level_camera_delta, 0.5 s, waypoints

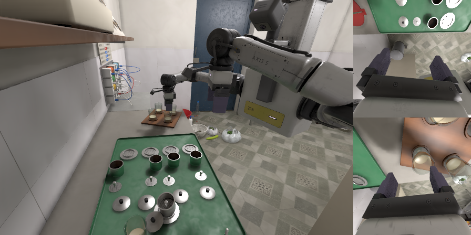R -46 393 986, 0 100 0, -16 0 99, 76. L 131 177 490, 0 100 0, 4 0 100, 94. Base. Camera 1329, 1 43 90, 100 -2 0

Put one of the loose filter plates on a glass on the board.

R518525313500500500500 L500500500
